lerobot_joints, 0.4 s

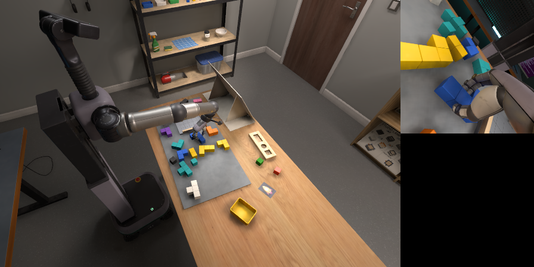R joints 92 16 42 48 -41 -93 -162, 498 -165 857, 0 -1 -100, -100 0 0, 25, tips 13 21 104, 20 58 105, 5 58 105, -9 34 54. Torso joints 813. Base. Camera 84 -854 1820, 34 56 -76, 85 -53 -1
{"j1.pos": 92.0, "j2.pos": 16.1, "j3.pos": 41.8, "j4.pos": 48.4, "j5.pos": -40.8, "j6.pos": -93.0, "j7.pos": -162.4, "grip.pos": 31, "thumb_x.pos": 12.5, "thumb_y.pos": 20.7, "thumb_z.pos": 104.4, "index_x.pos": 20.0, "index_y.pos": 58.2, "index_z.pos": 105.5, "middle_x.pos": 5.4, "middle_y.pos": 58.4, "middle_z.pos": 105.1, "ring_x.pos": -8.6, "ring_y.pos": 33.8, "ring_z.pos": 54.1, "t1.pos": 813.2, "forward.pos": 0.0, "left.pos": 0.0, "turn_left.pos": 0.0}

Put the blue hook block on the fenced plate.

{"j1.pos": 95.7, "j2.pos": 18.5, "j3.pos": 44.4, "j4.pos": 52.0, "j5.pos": -40.8, "j6.pos": -95.1, "j7.pos": -158.1, "grip.pos": 11, "thumb_x.pos": 15.5, "thumb_y.pos": 46.7, "thumb_z.pos": 95.0, "index_x.pos": 18.0, "index_y.pos": 45.1, "index_z.pos": 101.5, "middle_x.pos": 4.6, "middle_y.pos": 44.6, "middle_z.pos": 99.9, "ring_x.pos": -8.6, "ring_y.pos": 33.8, "ring_z.pos": 50.6, "t1.pos": 814.6, "forward.pos": 0.0, "left.pos": 0.1, "turn_left.pos": 0.0}
